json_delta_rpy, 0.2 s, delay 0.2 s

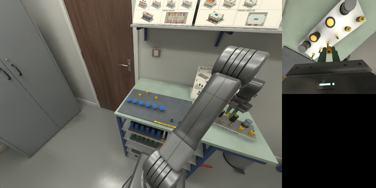R 537 -349 1005, 0 1 -100, -74 -67 0, 18. Base. Camera -88 29 1533, 73 28 -63, 36 -93 0

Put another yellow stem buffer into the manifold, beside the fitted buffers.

{"arm": {"position": {"x": -2.9, "y": -8.9, "z": -8.4}, "grip": 0.09}}
